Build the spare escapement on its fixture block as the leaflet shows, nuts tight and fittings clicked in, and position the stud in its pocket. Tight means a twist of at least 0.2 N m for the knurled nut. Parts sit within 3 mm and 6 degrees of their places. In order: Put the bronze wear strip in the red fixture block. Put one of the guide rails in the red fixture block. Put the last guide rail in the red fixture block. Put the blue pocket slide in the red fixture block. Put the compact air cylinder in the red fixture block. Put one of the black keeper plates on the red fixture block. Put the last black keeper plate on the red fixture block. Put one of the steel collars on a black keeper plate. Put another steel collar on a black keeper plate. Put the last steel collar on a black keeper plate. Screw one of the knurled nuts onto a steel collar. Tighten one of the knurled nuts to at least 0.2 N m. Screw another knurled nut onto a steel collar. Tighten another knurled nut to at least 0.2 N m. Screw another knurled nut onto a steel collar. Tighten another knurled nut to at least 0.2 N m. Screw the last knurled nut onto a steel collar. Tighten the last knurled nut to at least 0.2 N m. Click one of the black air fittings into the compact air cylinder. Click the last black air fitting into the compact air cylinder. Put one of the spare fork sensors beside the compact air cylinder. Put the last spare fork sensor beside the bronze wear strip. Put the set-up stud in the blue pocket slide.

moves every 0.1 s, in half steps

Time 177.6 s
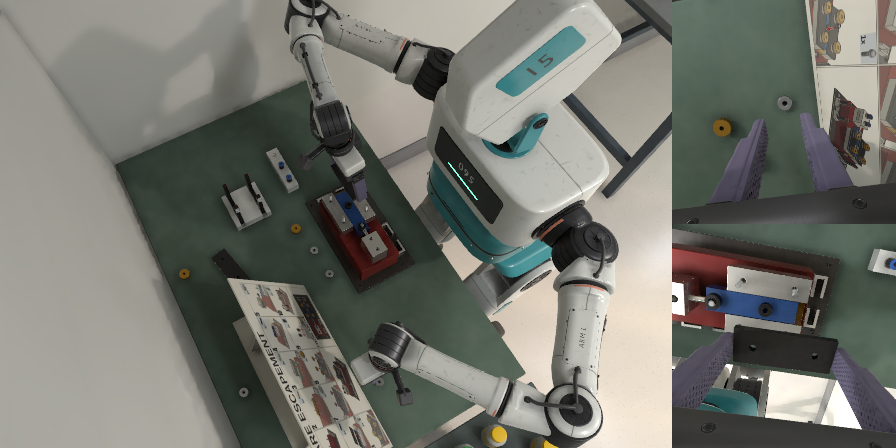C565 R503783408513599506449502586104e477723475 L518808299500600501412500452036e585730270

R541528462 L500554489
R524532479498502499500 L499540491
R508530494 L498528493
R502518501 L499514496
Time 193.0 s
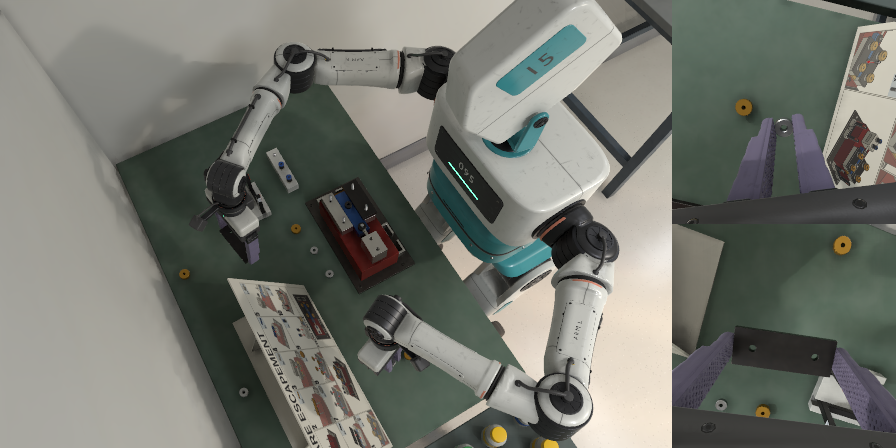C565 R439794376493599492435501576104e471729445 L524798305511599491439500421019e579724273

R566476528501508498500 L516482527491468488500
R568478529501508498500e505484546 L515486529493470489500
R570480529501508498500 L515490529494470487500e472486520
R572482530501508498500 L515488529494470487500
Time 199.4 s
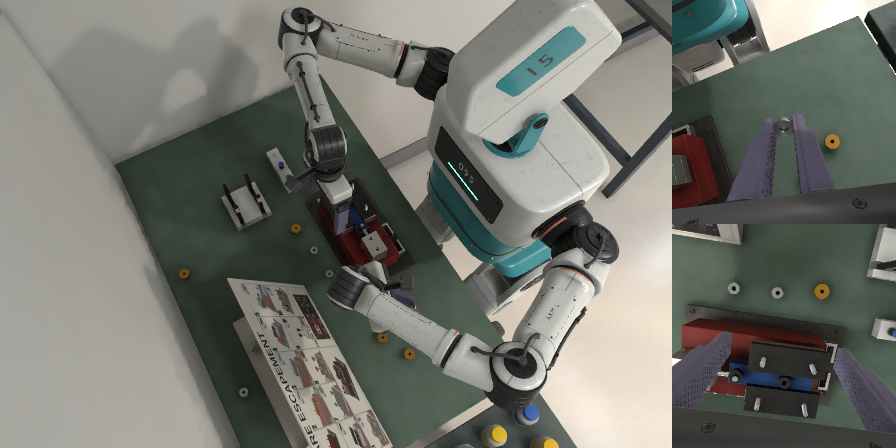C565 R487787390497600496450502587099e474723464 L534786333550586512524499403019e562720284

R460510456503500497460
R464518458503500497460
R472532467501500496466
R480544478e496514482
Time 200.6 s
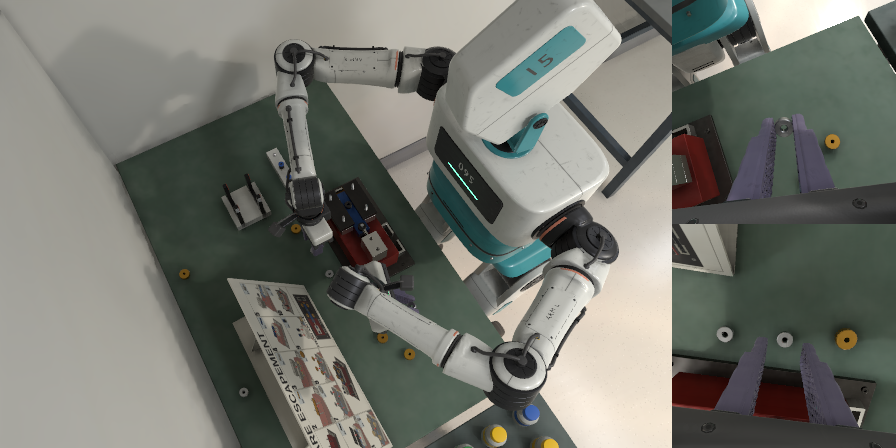C565 R480814381500600498450501587036e471735453 L534786333550586512524499403019e562720284

R497512501
hold
R500500500
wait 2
R500506500
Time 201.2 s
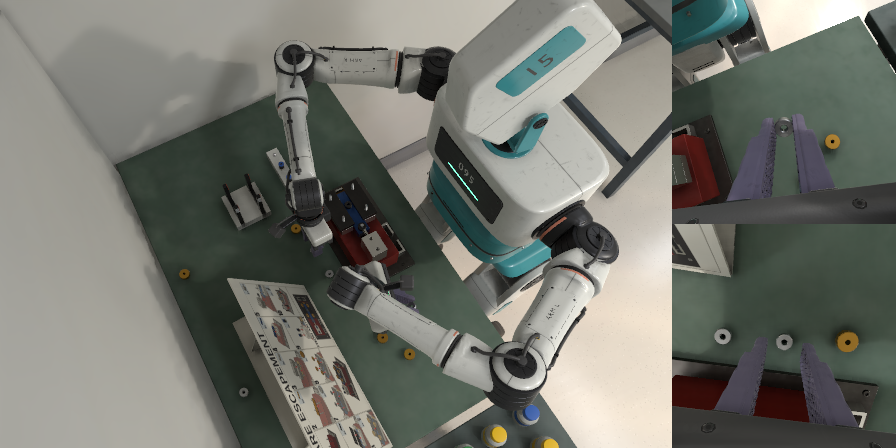C565 R479815381500600498450502587036e471736453 L534786333550586512524499403019e562720284

R502512501
R501516503
R501520503e500502500
R502522501
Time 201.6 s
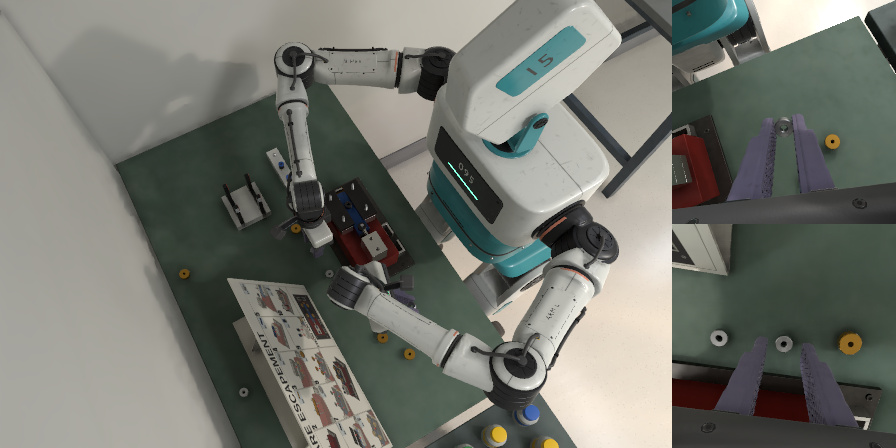C565 R480819381500600498450502587036e471737453 L534786333550586512524499403019e562720284

R502522501
R502520501
R500516500
R500514500
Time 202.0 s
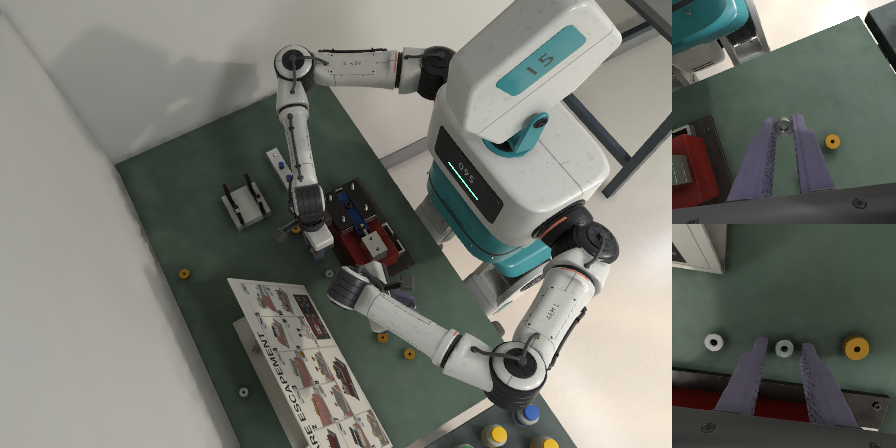C565 R480823382500600498450501587036e471739452 L534786333550586512524499403019e562720284

R500512500
hold
hold
hold
R500500500500502500464
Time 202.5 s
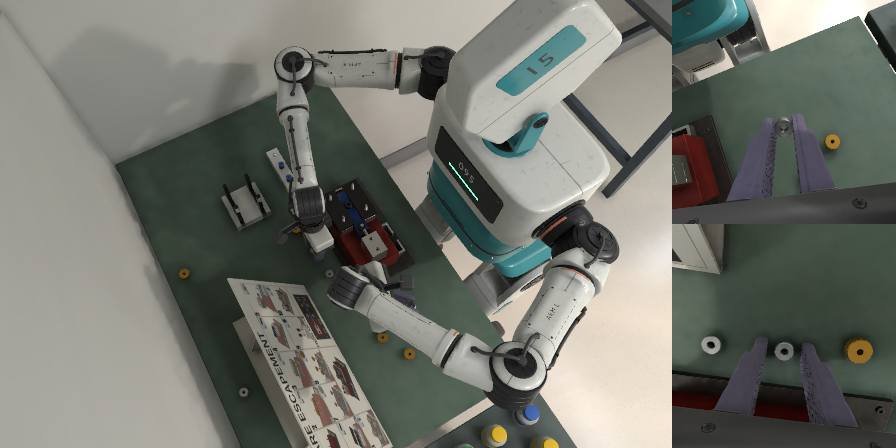C565 R480824382500600498450502587036e471740452 L534786333550586512524499403019e562720284

hold
hold
hold
hold
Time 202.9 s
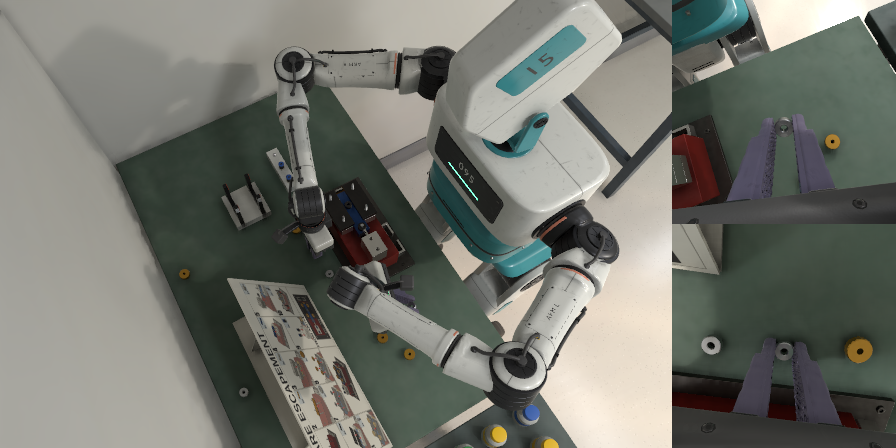C565 R480824382500600498451502587018e471740452 L534786333550586512524499403019e562720284

hold
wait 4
R500484500
R502468501
R502454501
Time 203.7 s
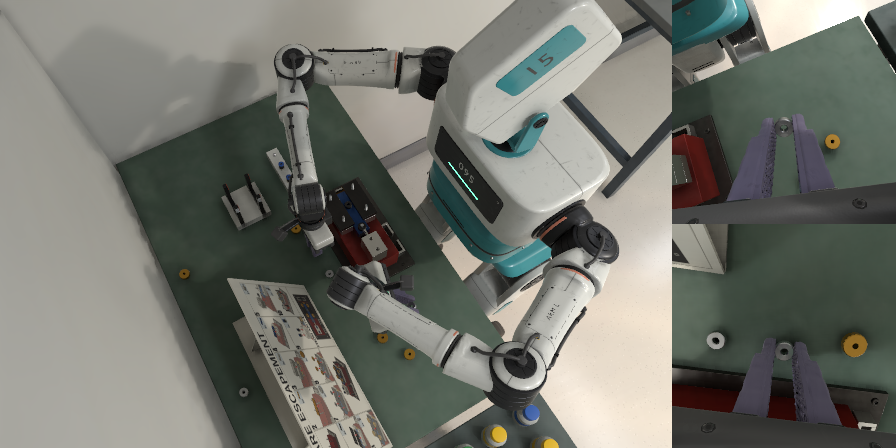C565 R480820382500600498451502587018e471738453 L534786333550586512524499403019e562720284

R502444501
R500438500
R498436499e502466505
R498436499
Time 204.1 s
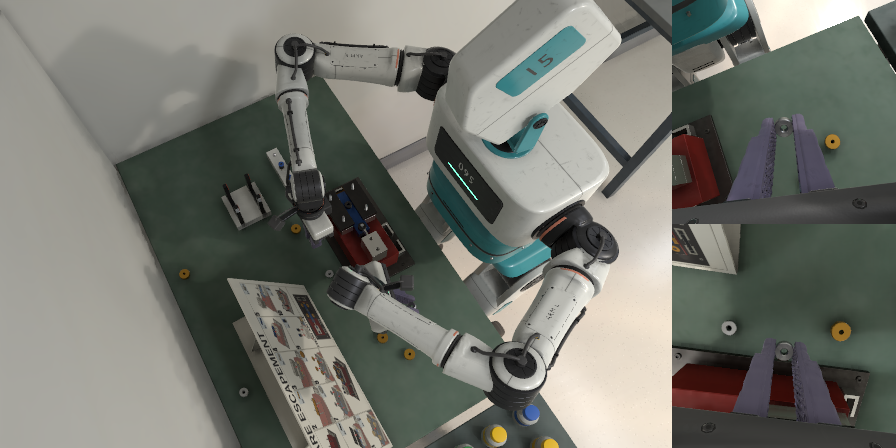C565 R480806382499600498451502587018e471732454 L534786333550586512524499403019e562720284

R499438497
R498440499
R499440502
R504442508
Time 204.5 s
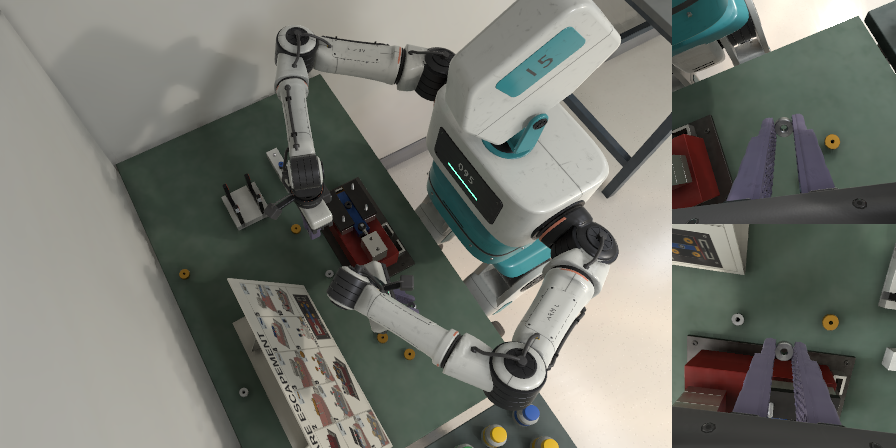C565 R480792382500600498451502587018e472726454 L534786333550586512524499403019e562720284

R512448515
R523464530e506478525
R534482542
R539494546
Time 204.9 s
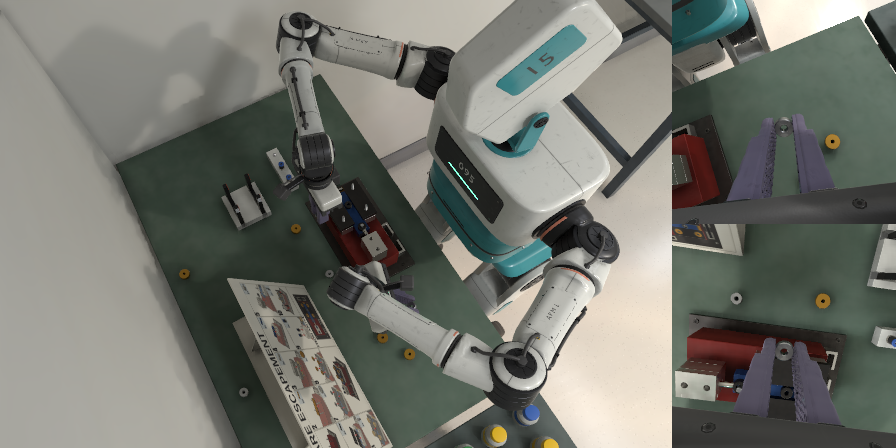C565 R486786389499600498451502587018e473722460 L534786333550586512524499403019e562719284

R539500546
R538500548
R538500549
R539500550
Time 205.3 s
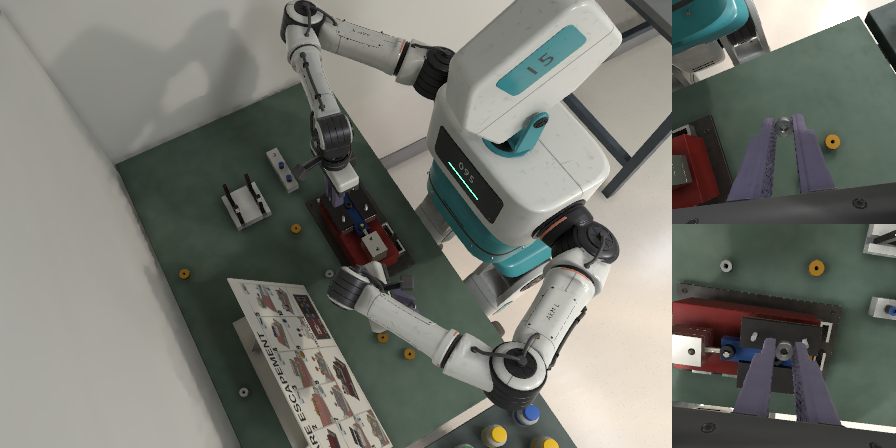C565 R494786400499600498451502587018e475723469 L534786333550586512524499403019e562720284

R542502549
R540502548e515498541
R538504548
R529514538
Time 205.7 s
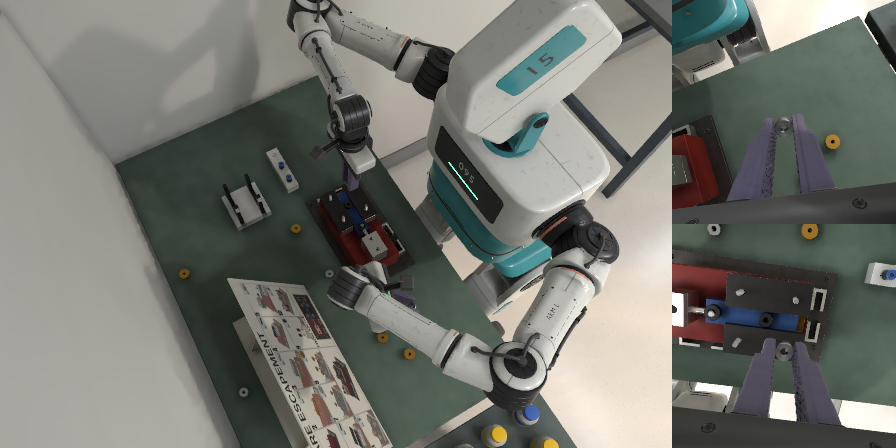C565 R503786410499600498451502587018e478723478 L534786333550586512524499403019e562720284

R517526523
R507528511
R503522503
R500512500
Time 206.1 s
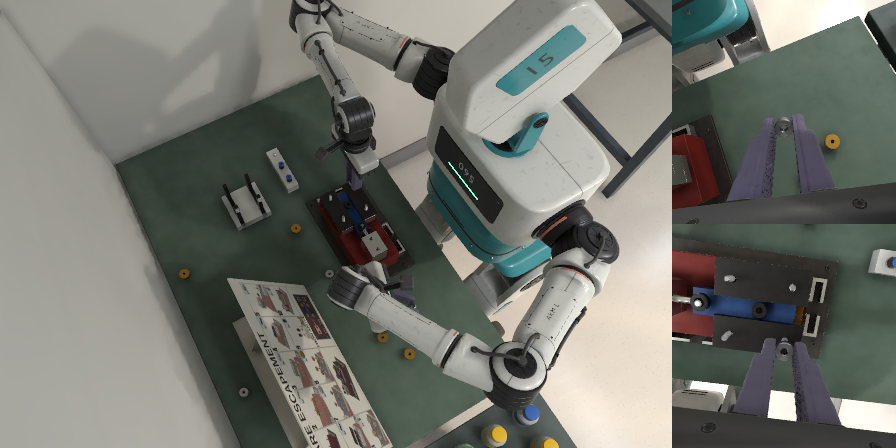C565 R504792412500600498451501587018e479726481 L534786333550586512524499403019e562720284

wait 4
R500500500
R500502500
R500506500
R499506502
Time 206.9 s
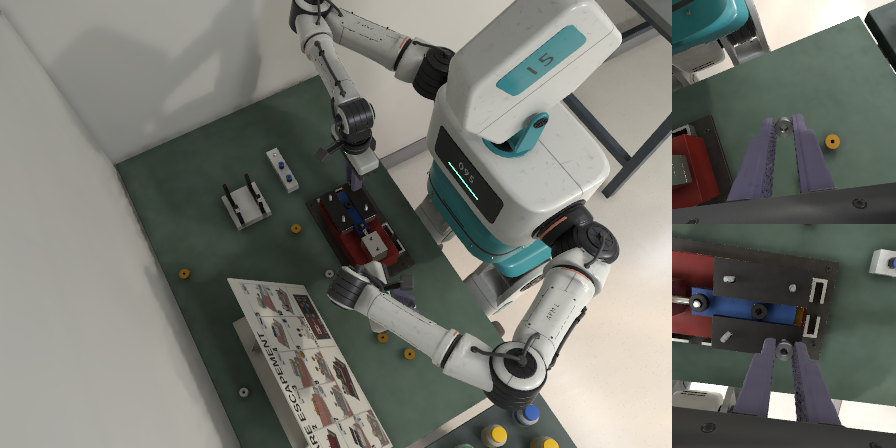C565 R504792412500600498451501587018e479726481 L534786333550586512524499403019e562720284

R499506502
R500506500
R500504500
R499504502
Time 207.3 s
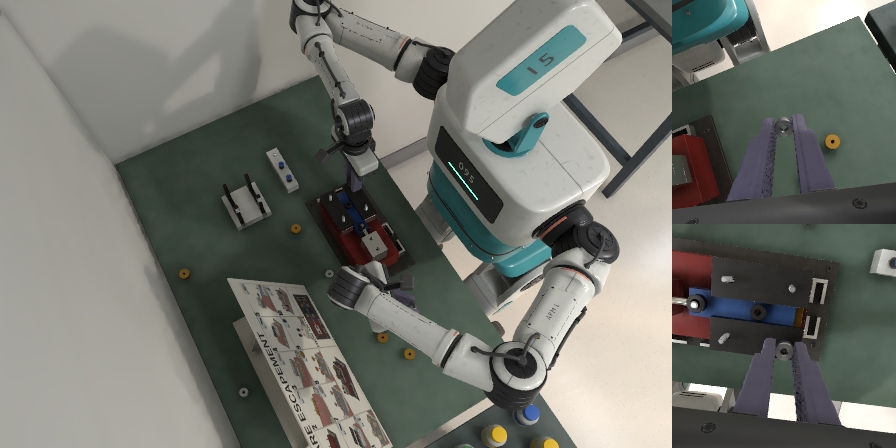C565 R504794412500600498451502587018e479727481 L534786333550586512524499403019e562720284

R499504502
R499504502
hold
hold
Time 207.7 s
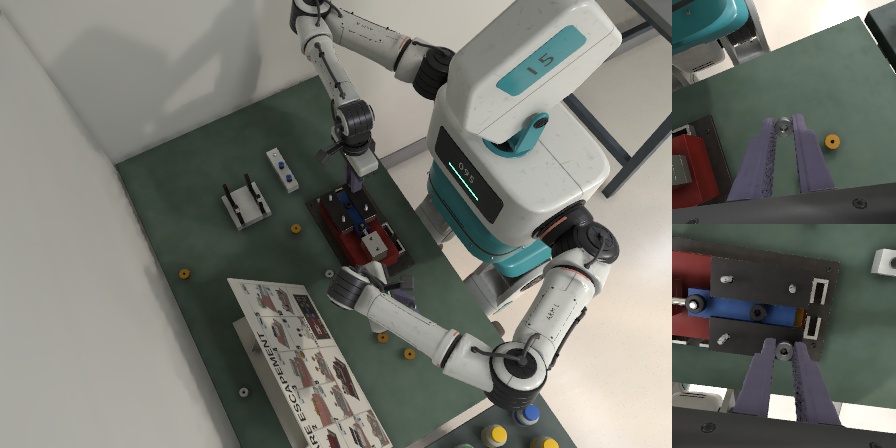C565 R504794412500600498451502587018e479727482 L534786333550586512524499403019e562720284

hold
R499504502
R499506502
R499508502
R499510502
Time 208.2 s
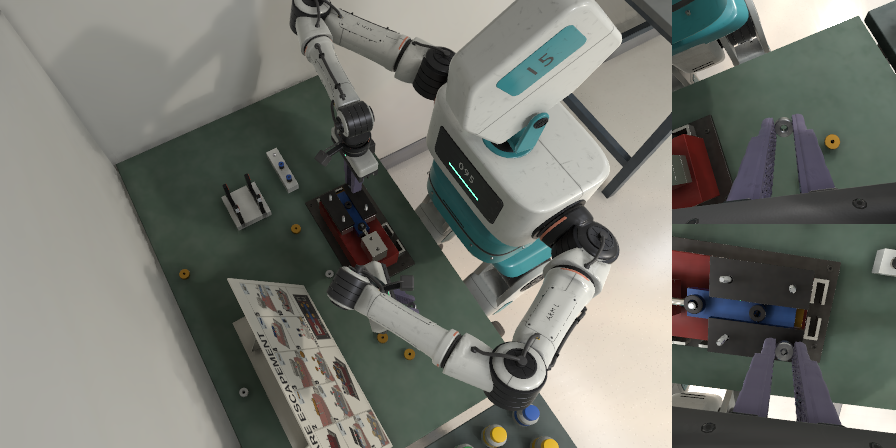C565 R504795412500600498451502587018e479728482 L534786333550586512524499403019e562720284

R501512503
R501512503
R499510502
R499510502
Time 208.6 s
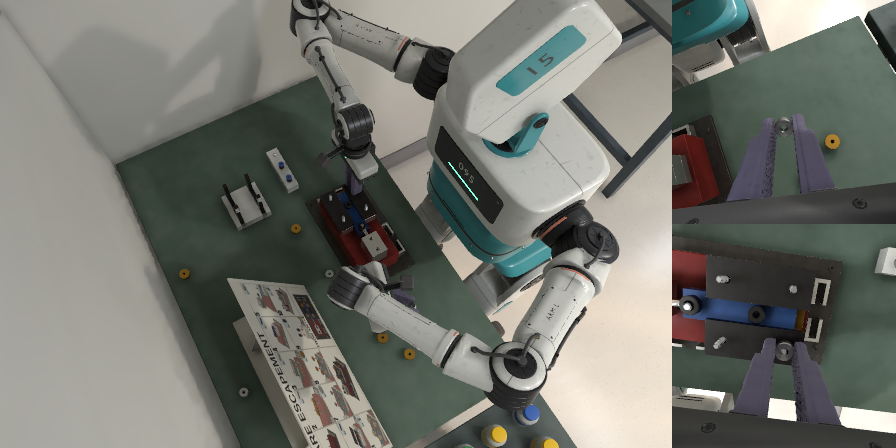C565 R504798412500600498451502587018e479729481 L534786333550586512524499403019e562720284

R499508502
R499506502
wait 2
R499504502500500500515
R499504502500500500511
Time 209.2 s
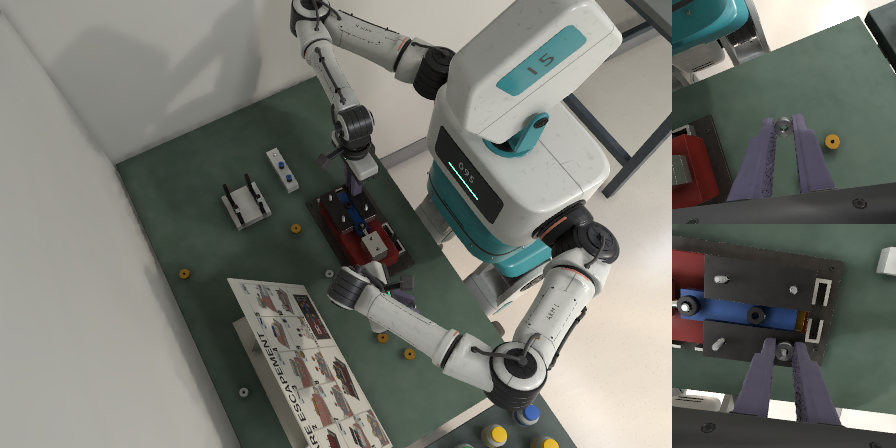C565 R504798412500600498451502587018e479729482 L534786333550586512524499403019e562720284

hold
hold
hold
hold
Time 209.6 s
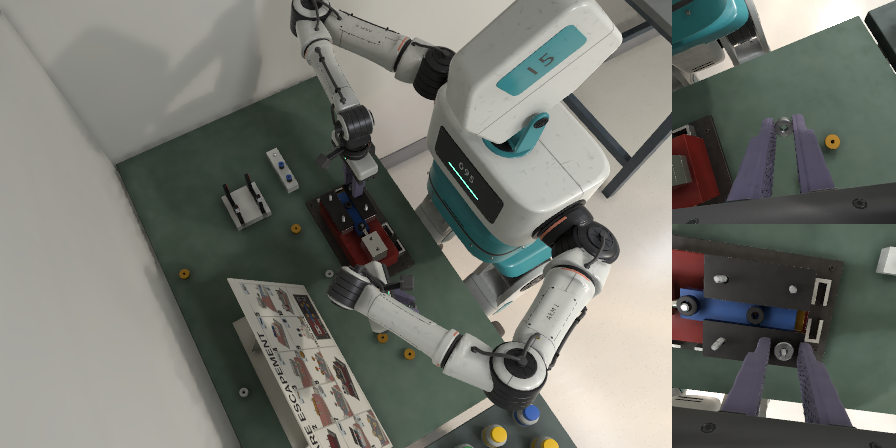C565 R504798413500600498451502587029e479729482 L534786333550586512524499403019e562720284

hold
hold
R499482502 L499496504499500504500
R497458501 L497492508499500510500
R494434498500502500500 L499486510497500516500
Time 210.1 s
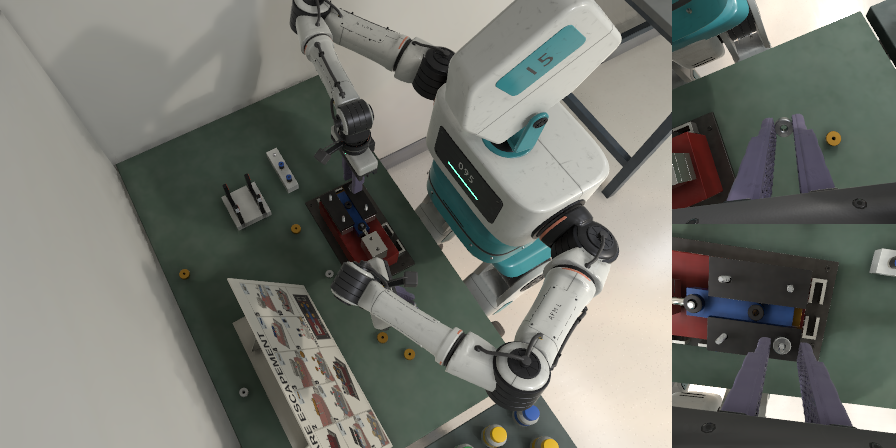C565 R504792413500600498451502587029e479728482 L534785334546588511524499403019e563718283

R489424496501508498500e507462498 L499484515496500518500
R474440491505520493500 L497484520496500518500
R457464485506528489500 L492488527496500518500
R448484479504532489500 L489490532497500520500
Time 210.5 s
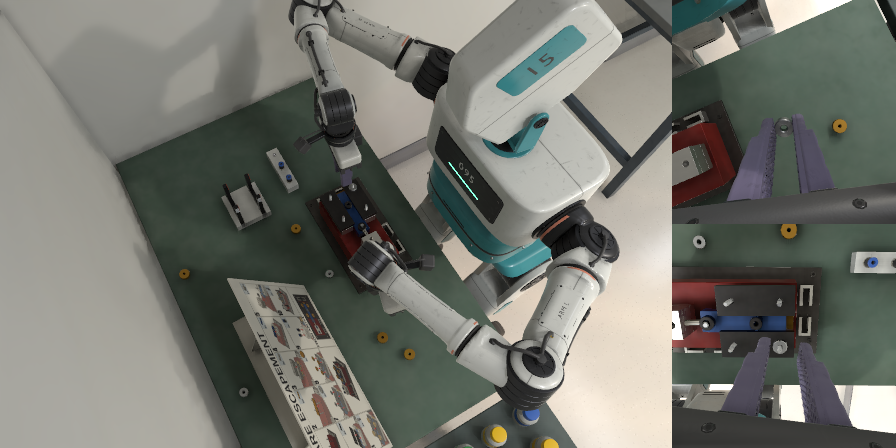C565 R497781410506600500466502594030e479722480 L533782339533594507524499403019e566714283

R449498477503536491500 L489492536497500520500
R448504479501536490500 L488492540495498520500
R448504479501534490500 L486494544496498518500
R448504479501534490500 L486494544497500516500
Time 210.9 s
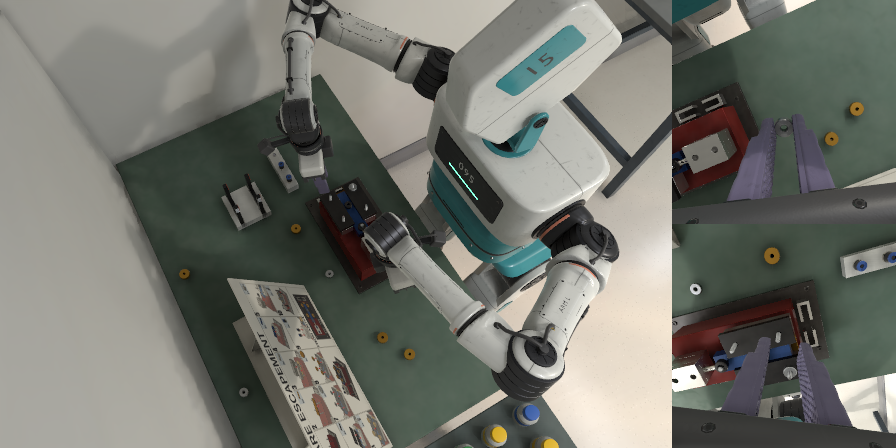C565 R486781405514599500493502600030e478724477 L530781348519598504525499403019e565709286

R449504477499534491500 L486496544497500514500
R450502478499534491500 L484496545498500512500
R450502478498534489500e495498485 L484498545499500508500
R447502477497534490500 L483500543500500506500
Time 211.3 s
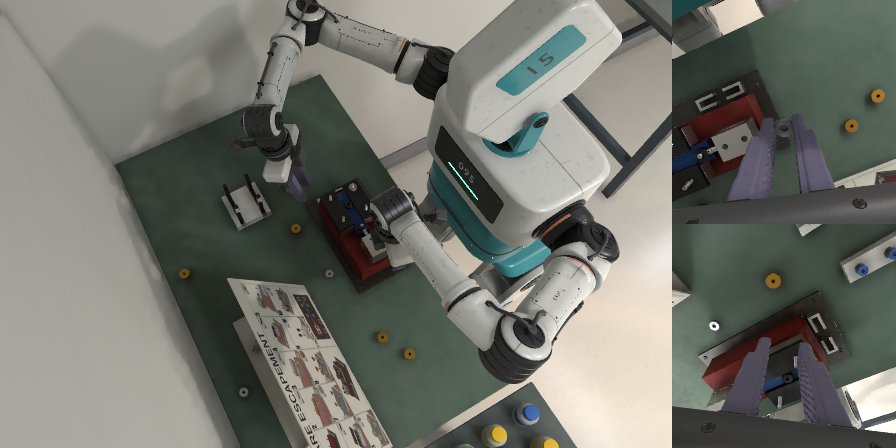C565 R475781399522597494520502598030e476725474 L527780358511599502525499403019e560706292

R445502476496534492500 L483500543500500506500
R449504476495534490500 L484500545e476488536
R452504472495534490500 L483500547501500504500
R451506465495534490500 L481500548501500504500
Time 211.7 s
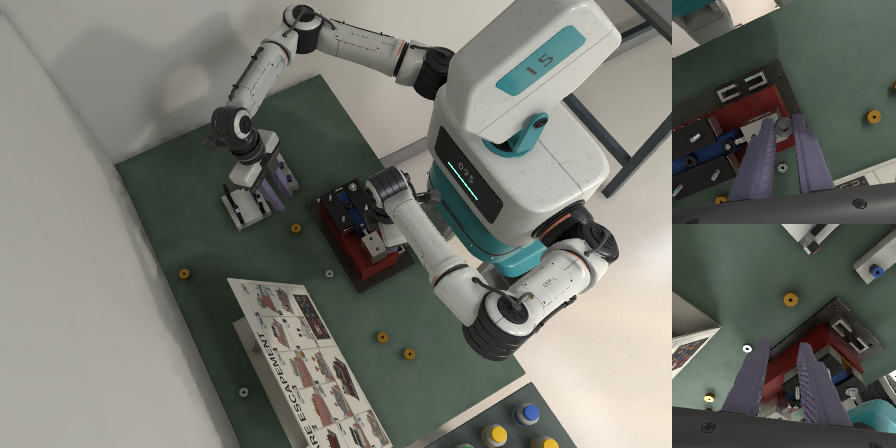C565 R464782392528595485545502589030e475726470 L523780368508600502525500403019e554704300

R452510457493534489500 L483502547499500504500
R457518449491534490500 L481504546499500504500
R461524442489532490500 L481504546501500504500
R463526436487532489500e489516464 L482502545501500504500
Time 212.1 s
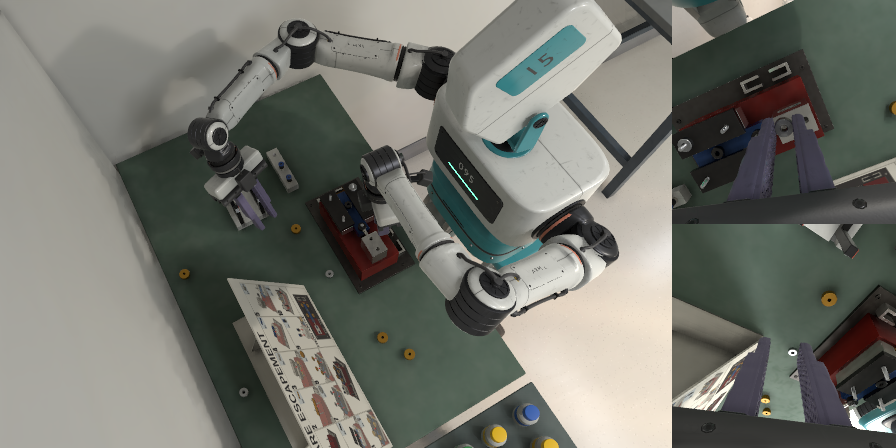C565 R455786380531590471566502575030e472730462 L519781378505600501525500403019e548703309

R461528431487532489500 L482502545501500504500
R461528431487532489500 L482502545500500506500
R459530430486532491500 L482502545
R459528430484532492500 L482502545499500504500
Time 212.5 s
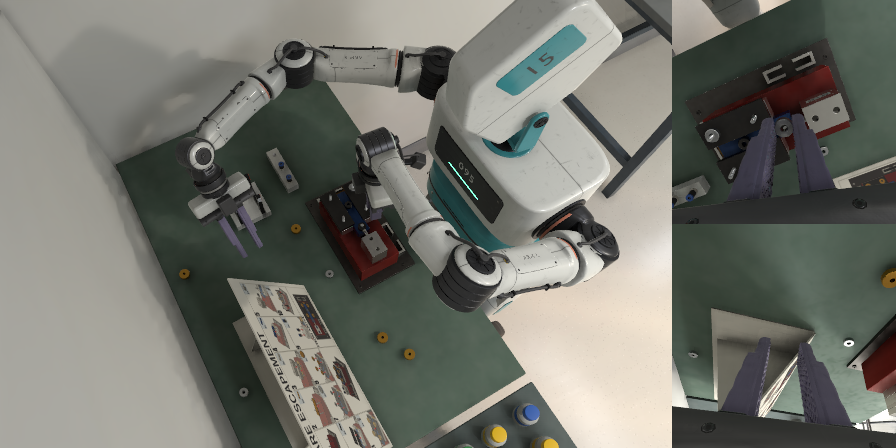C565 R445792364530584455582501557029e471735453 L515781388502600500525500403019e544702318

R458530434484532492500 L482506545499500504500
R456534433483534494500 L483514543501500504500
R457540431485532495500 L485522537501500504500
R467548450488522498500e502530471 L492530523
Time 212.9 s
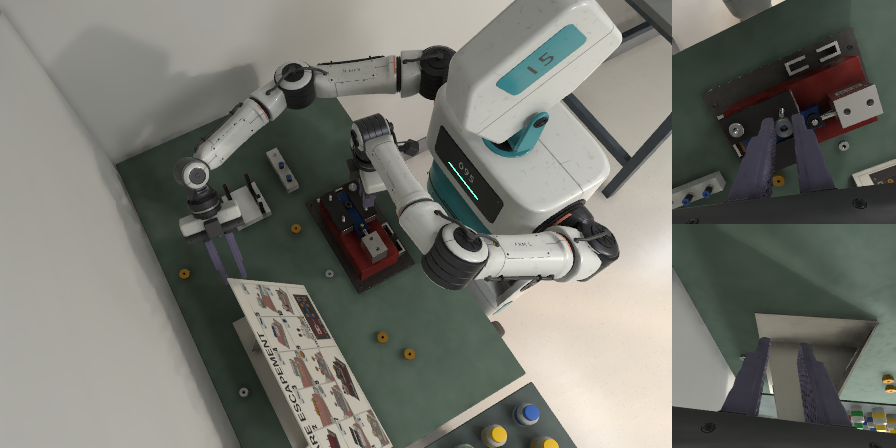C565 R436800349522577440593501536029e471743445 L511785397499600499525500403019e540704327

R480554472492514499500 L497532508
R491546488 L499528502
R498532495 L500520500
R501516498 L500510500
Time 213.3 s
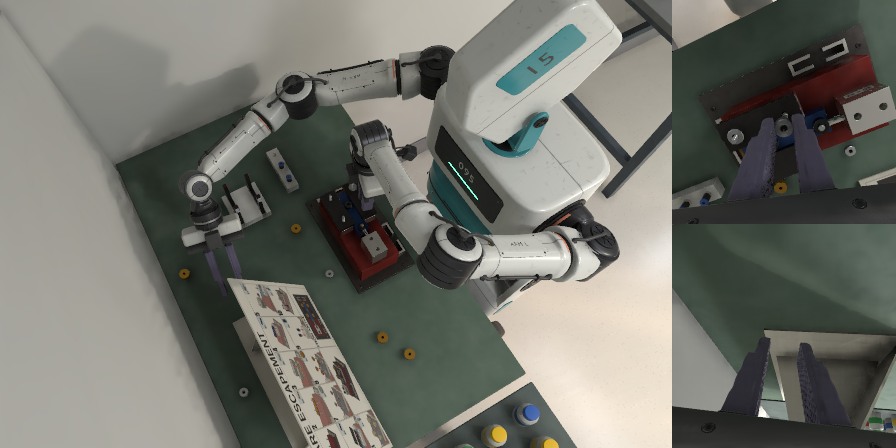C565 R434808347520575437595502532029e472748442 L511791397499600500525500403019e539706328

hold
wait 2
L500500500
L503502499
L503504499
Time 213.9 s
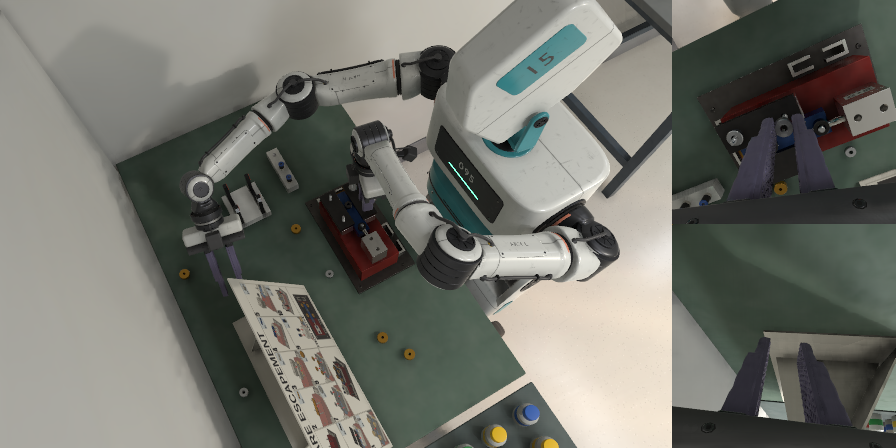C565 R434809347520575437595502532029e472749442 L511791397499600500525500403019e539706328

L501504498
L500504500
L502506501
L502506501
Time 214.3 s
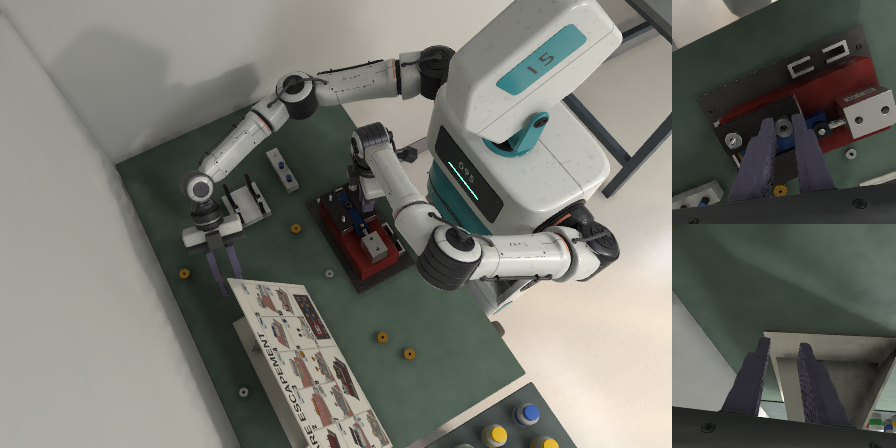C565 R434809347520575437595502532029e472749442 L512792397499600500525500403019e539707328

L500506500
L500506500
L500504500
L498504499
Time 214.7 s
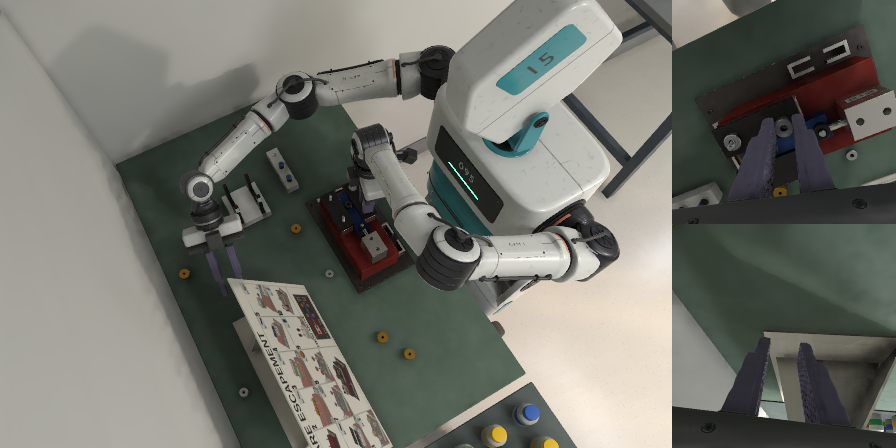C565 R434809347520575437595502532029e472749442 L511793397499600500525500403019e538707328

hold
hold
L500500500
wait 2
L500502500
L500506500
L500508500
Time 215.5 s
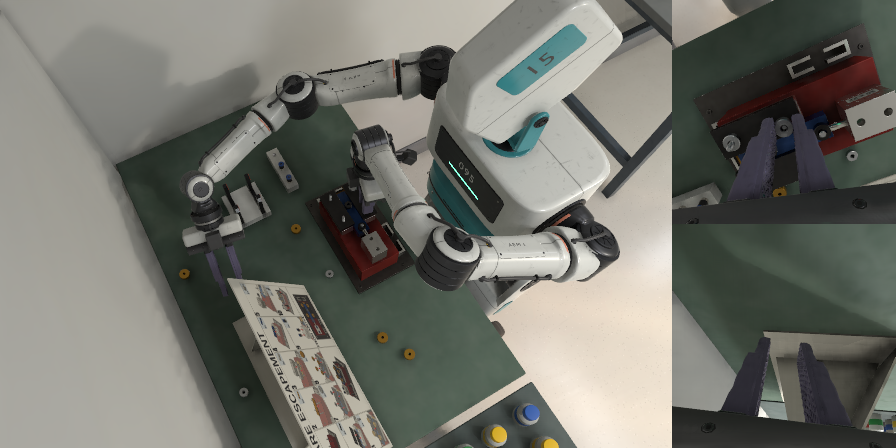C565 R434809347520575437595502532029e472749442 L511794397499600500525500403019e538708328

L500510500500502500500
L500512500
L500512500
L500510500
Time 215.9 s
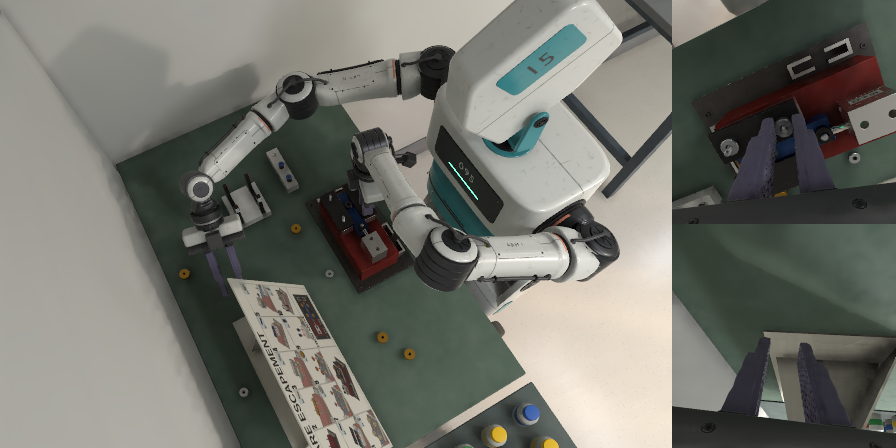C565 R434809347520575437595502532029e472749442 L511797397499600500524500403019e538709328

L498508499
L500506500
L500504500
hold
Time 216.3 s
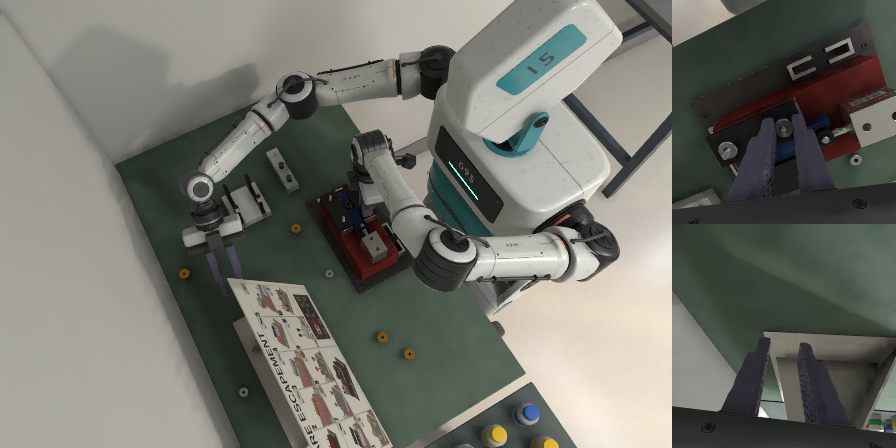C565 R434809347520575437595502532029e472749442 L511798397499600500524500403019e537709329

hold
L500502500500500500516
hold
hold
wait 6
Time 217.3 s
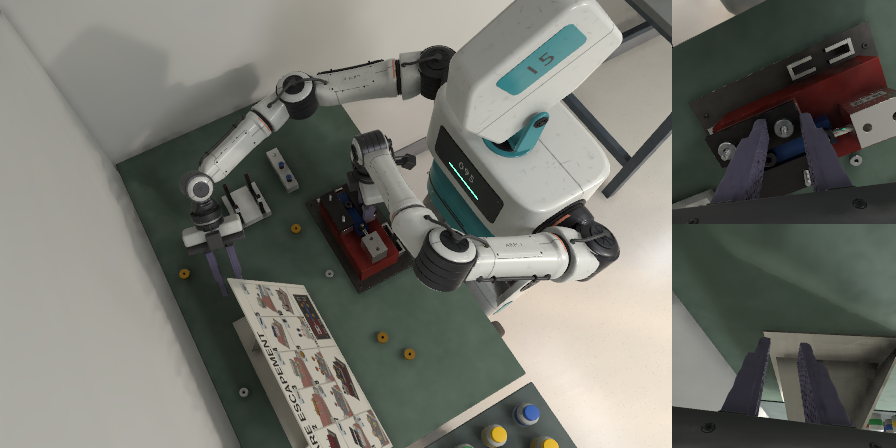C565 R434809347520575437595502532029e472749442 L511798397499600500524500403035e537710329

L500484500
L500468500
L497454497
L493446491500498500500
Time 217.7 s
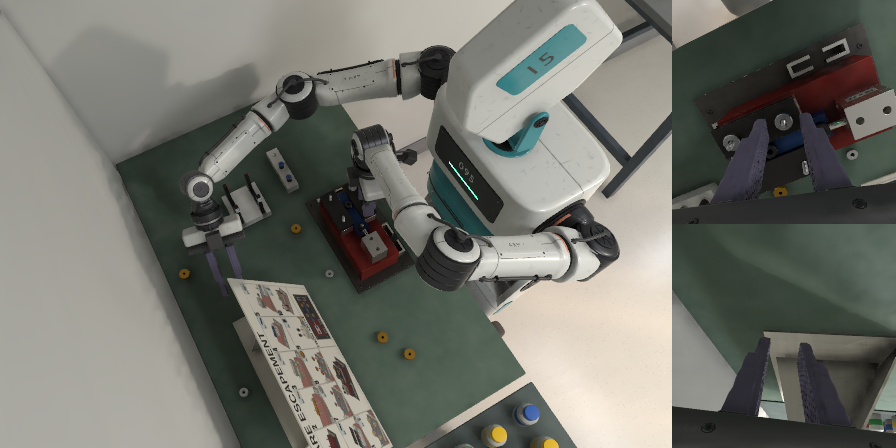C565 R434809347520575437595502532029e472749442 L511792397499600500524500403035e539707328

L482456474500496500500
L472472458500496500500
L466490447500494500500
L463500444500494500500
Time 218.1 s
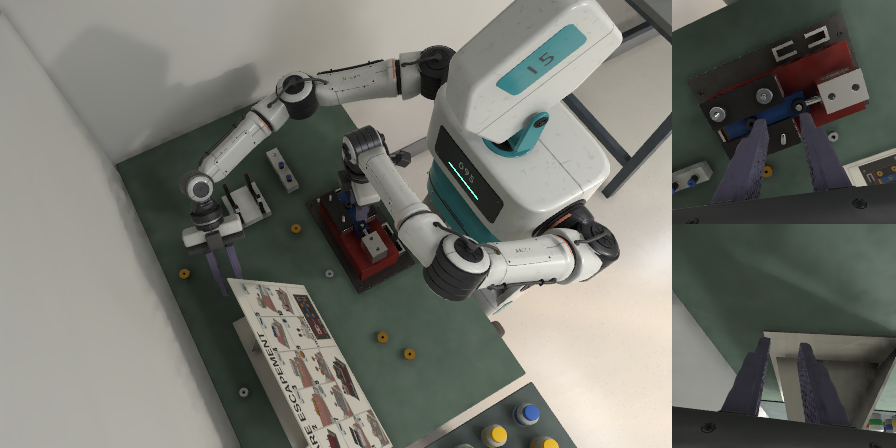C565 R434809347520575437595502532029e472749442 L507785390499600500527500404035e541705322

L463504444498494499500
L464504445498494499500
L464502447500494500500
L462504446500494500500
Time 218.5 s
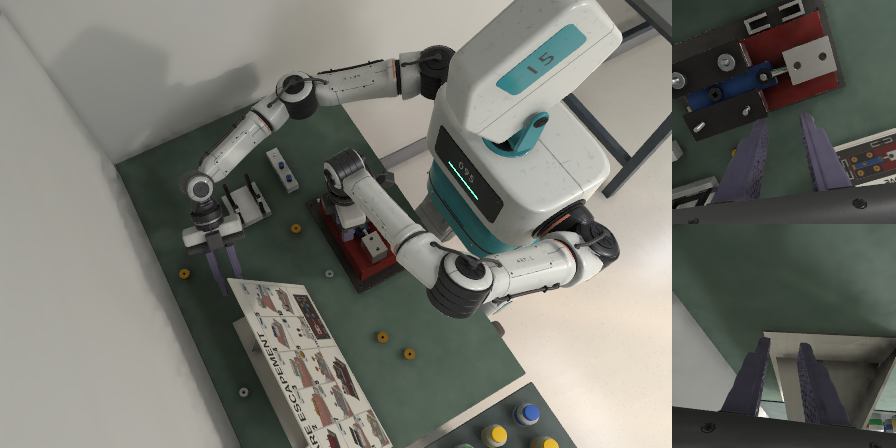C565 R434809347520575437595502532029e472749442 L497786376499600500532500405035e542707316

L464510447499494502500
L465516449499494502500
L472532465
L482552479
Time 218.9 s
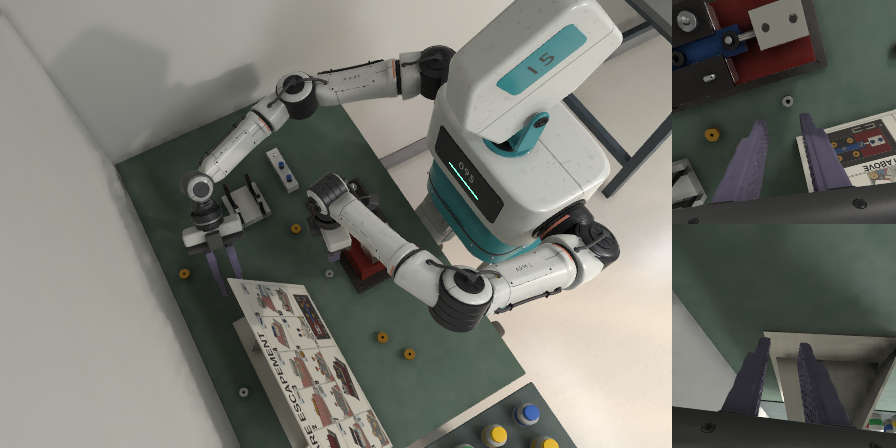C565 R434809347520575437595502532029e472749442 L490790366499600500535500406035e542711312

L489562490
L494564498
L499564502
L502562501500498500500
